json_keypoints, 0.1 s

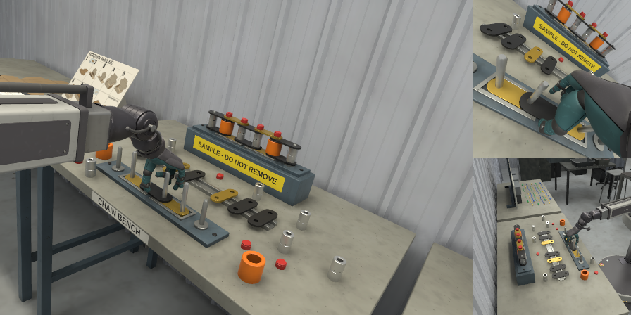R 668 151 894, 2 10 -99, 100 5 3, 31, tips 15 11 122, 21 85 123, 6 28 74, -13 82 119, -28 85 105. Base. Camera 170 -496 1311, 73 59 -35, 68 -71 21
{"arm": {"points": [665.8, 138.6, 1013.2, 642.7, 149.8, 893.2, 693.7, 152.3, 894.5], "thumb": [14.8, 10.7, 122.1], "index": [21.2, 84.9, 123.4], "middle": [5.5, 28.5, 74.3], "ring": [-12.6, 81.8, 119.4], "little": [-28.0, 85.4, 105.5]}, "base": [0.0, 0.0, 0.000]}

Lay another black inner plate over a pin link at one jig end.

{"arm": {"points": [663.4, 139.4, 1060.3, 642.7, 154.6, 940.4, 692.7, 146.0, 941.4], "thumb": [14.6, 10.0, 122.5], "index": [21.3, 85.2, 123.5], "middle": [5.5, 28.5, 74.1], "ring": [-12.6, 81.7, 119.4], "little": [-27.9, 86.1, 105.5]}, "base": [-0.1, 0.1, 0.000]}
